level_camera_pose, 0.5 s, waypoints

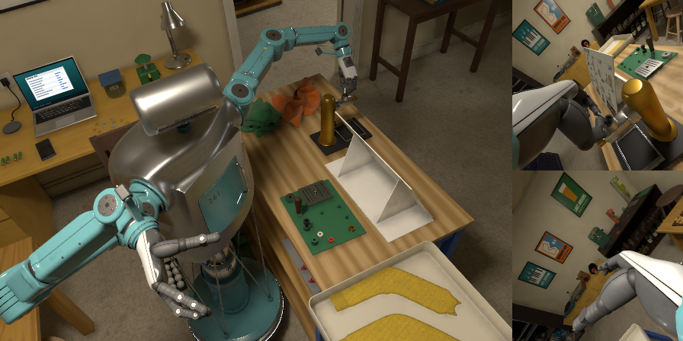R -145 581 318, 99 0 -16, -15 29 -94, 96, tips 15 -12 123, 21 106 124, 4 106 125. L 245 983 1285, 0 100 -8, -35 8 93, 0, tips 18 -35 106, 19 -52 108, 7 -44 67. Base. Camera 1223, -8 73 68, 99 11 0
R464645329599500484485529406096t500500500i500500500m500500500 L561746571500600492465508593000t500500500i500500500m500500500 B500500500

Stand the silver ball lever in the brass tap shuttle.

L561746571500600492461508592000t500499500i500501499
